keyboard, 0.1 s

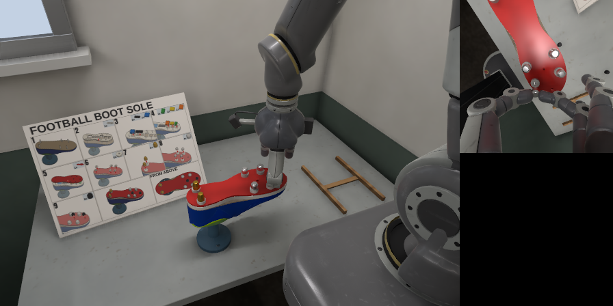R 94 459 541, 0 100 0, 17 0 98, 8, tips 0 -18 158, 30 95 176, 0 13 160, -30 95 176. Base. Camera 656, -1 59 81, 100 2 0

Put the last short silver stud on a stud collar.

> a2 f2 x8
